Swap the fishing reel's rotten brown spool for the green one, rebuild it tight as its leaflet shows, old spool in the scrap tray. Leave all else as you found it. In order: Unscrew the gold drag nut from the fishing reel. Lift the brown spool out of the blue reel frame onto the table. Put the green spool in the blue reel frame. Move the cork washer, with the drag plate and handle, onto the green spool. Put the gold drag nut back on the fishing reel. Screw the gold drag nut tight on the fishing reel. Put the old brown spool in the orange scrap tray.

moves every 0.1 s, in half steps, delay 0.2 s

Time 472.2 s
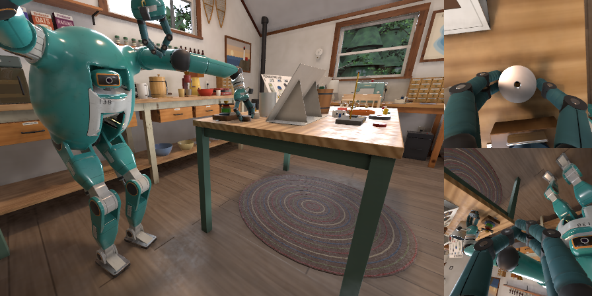C517 R450468413504584554402513487000t500497645i512503646m488503646e389453352 L529536498519595476422500438056t500538646i512465647m488465647e455467472

Lt500495500i500505500m500505500
Lt500498500i500505500m500501500
Lt500497499i500502499m500502499
Lt500492498i500505499m500506499
Lt500487497i500508498m500510498
L500498500i500509498
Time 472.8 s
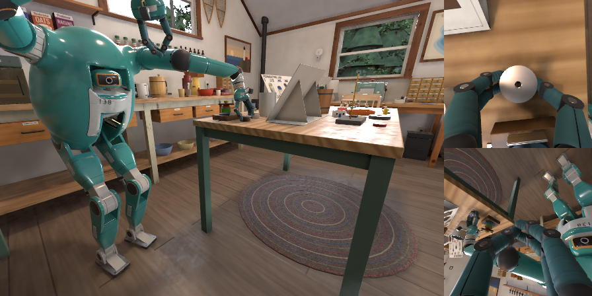C517 R450468413504584554402513487000t500497645i512503646m488503646e389453352 L529536498519595476422500438048t500534646i512470647m488468647e455467472

L500488500t500487497i500509498m500510498
L500476500i500509498e500480498
L500462500m500511498
L500454500
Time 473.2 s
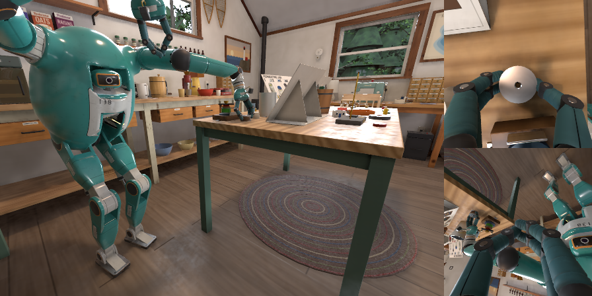C517 R450468413504584554402513487000t500497645i512503646m488503646e389453352 L529535498519595476422500438045t500532645i512470646m488469646e455466472

L498456500
L500462500
L500480502
hold
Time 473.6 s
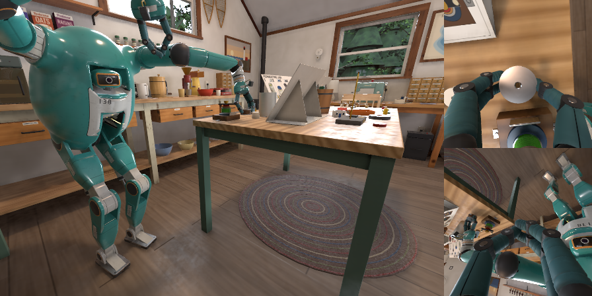C517 R450468413504584554402513487000t500497645i512503646m488503646e388453352 L529526498519595476422500438045t500532645i512470646m488469646e455461471

L500500500
hold
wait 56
L494476501499496496500
L488452502495490491500
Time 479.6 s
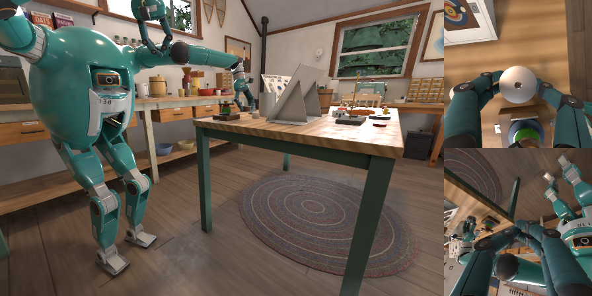C517 R450468413504584554402513487000t500497645i512503646m488503646e388453352 L529523498519595476422500438045t500532645i512470646m488469646e455460471

L482430501492486489500e478456474
L478416500490484486500e474448472
L475406502490482486500e470446473
L473404504490482486500e468448475
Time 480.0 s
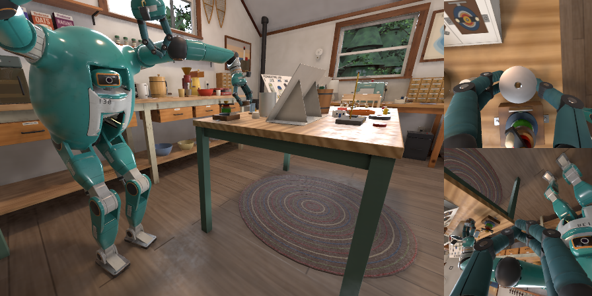C517 R450468413504584554402513487000t500497645i512503646m488503646e388453352 L527514498526593474426502433045t500532645i512470646m488469646e452454468

L475400504490480484500e465446476
L473404502490480484500e463448478
L475398502488480484500
L475402502488482484500
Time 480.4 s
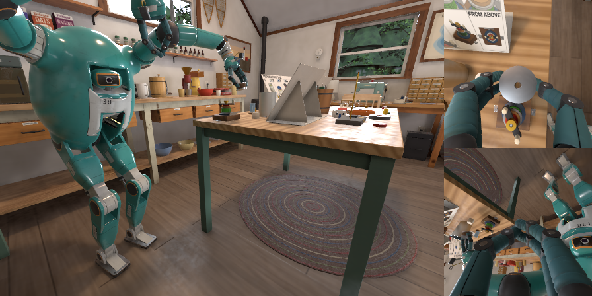C517 R450468413504584554402513487000t500497645i512503646m488503646e389453352 L523492499541587472437505422045t500532645i512470646m488469646e445442462

L475404504490482484500
L475402502490480484500
L475400502488480484500e457454489
L475402502488480484500e457456491
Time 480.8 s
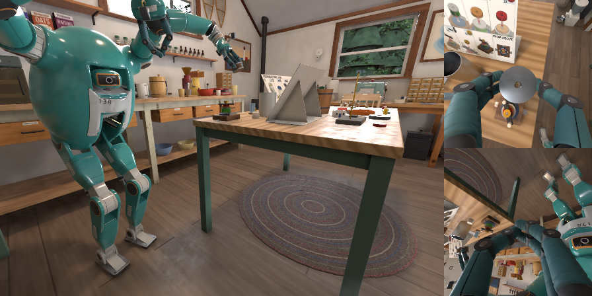C517 R450468413504584554402513487000t500497645i512503646m488503646e389453352 L518470499556578473450506414045t500532645i512470646m488469646e436432458

L475402504491480482500e457464491
L475404502490482484500
L477408502490482484500
L480418501492484487500
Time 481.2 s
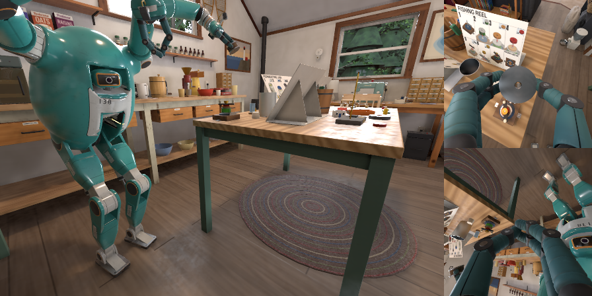C517 R450468413504584554402513487000t500497645i512503646m488503646e388453352 L513448499569568477465504407045t500532645i512470646m488469646e427423455

L484434501492488489500
L488450500493490491500
L494474501
hold
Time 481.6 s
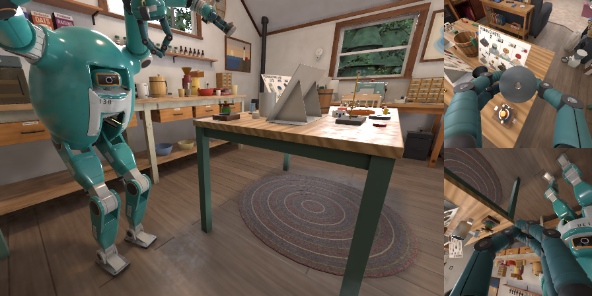C517 R450468413504584554402513487000t500497645i512503646m488503646e388453352 L509429500578559481476500403045t500532645i512470646m488469646e420418454

hold
L500500500500500498500
hold
hold
